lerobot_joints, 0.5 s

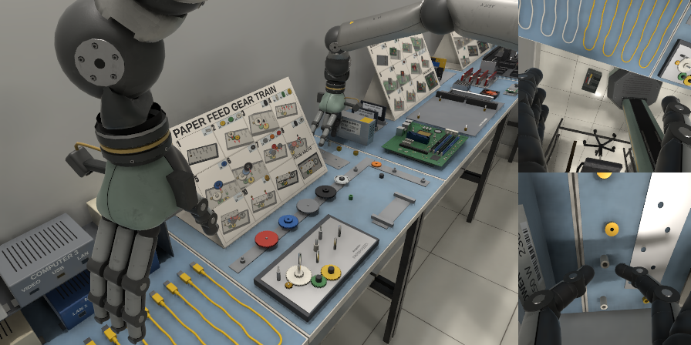R joints 93 48 -123 50 -65 25 15, 599 -525 842, 1 8 -100, 14 99 8, 23, tips 0 -21 145, 23 102 129, 0 20 147, -23 103 129. L joints -18 145 18 113 -55 42 -125, 474 340 1121, 0 0 -100, 0 -100 0, 126, tips 0 76 145, 23 -74 147, 0 -74 147, -23 -74 147. Torso joints 731. Base. Camera 233 533 1426, 44 -71 -55, -87 -49 -5
{"right_j1.pos": 93.0, "right_j2.pos": 47.7, "right_j3.pos": -122.9, "right_j4.pos": 50.1, "right_j5.pos": -65.0, "right_j6.pos": 25.2, "right_j7.pos": 15.1, "right_grip.pos": 18, "right_thumb_x.pos": 0.0, "right_thumb_y.pos": -20.9, "right_thumb_z.pos": 145.5, "right_index_x.pos": 23.0, "right_index_y.pos": 102.4, "right_index_z.pos": 129.3, "right_middle_x.pos": 0.0, "right_middle_y.pos": 19.6, "right_middle_z.pos": 147.1, "right_ring_x.pos": -23.0, "right_ring_y.pos": 102.6, "right_ring_z.pos": 128.9, "left_j1.pos": -18.3, "left_j2.pos": 144.9, "left_j3.pos": 18.3, "left_j4.pos": 113.2, "left_j5.pos": -55.4, "left_j6.pos": 41.5, "left_j7.pos": -124.7, "left_grip.pos": 100, "left_thumb_x.pos": 0.0, "left_thumb_y.pos": 75.7, "left_thumb_z.pos": 144.9, "left_index_x.pos": 23.0, "left_index_y.pos": -74.1, "left_index_z.pos": 146.5, "left_middle_x.pos": 0.0, "left_middle_y.pos": -74.1, "left_middle_z.pos": 146.5, "left_ring_x.pos": -23.0, "left_ring_y.pos": -74.1, "left_ring_z.pos": 146.5, "t1.pos": 730.8, "forward.pos": 0.0, "left.pos": 0.0, "turn_left.pos": 0.0}

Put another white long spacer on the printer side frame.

{"right_j1.pos": 92.7, "right_j2.pos": 47.8, "right_j3.pos": -122.6, "right_j4.pos": 50.5, "right_j5.pos": -64.8, "right_j6.pos": 24.9, "right_j7.pos": 15.5, "right_grip.pos": 18, "right_thumb_x.pos": 0.0, "right_thumb_y.pos": -21.0, "right_thumb_z.pos": 145.4, "right_index_x.pos": 23.0, "right_index_y.pos": 101.9, "right_index_z.pos": 129.5, "right_middle_x.pos": 0.0, "right_middle_y.pos": 19.7, "right_middle_z.pos": 147.1, "right_ring_x.pos": -23.0, "right_ring_y.pos": 102.8, "right_ring_z.pos": 128.8, "left_j1.pos": -18.3, "left_j2.pos": 144.9, "left_j3.pos": 18.3, "left_j4.pos": 113.2, "left_j5.pos": -55.4, "left_j6.pos": 41.5, "left_j7.pos": -124.7, "left_grip.pos": 100, "left_thumb_x.pos": 0.0, "left_thumb_y.pos": 75.7, "left_thumb_z.pos": 144.9, "left_index_x.pos": 23.0, "left_index_y.pos": -74.1, "left_index_z.pos": 146.5, "left_middle_x.pos": 0.0, "left_middle_y.pos": -74.1, "left_middle_z.pos": 146.5, "left_ring_x.pos": -23.0, "left_ring_y.pos": -74.1, "left_ring_z.pos": 146.5, "t1.pos": 730.8, "forward.pos": 0.0, "left.pos": -0.1, "turn_left.pos": 0.0}
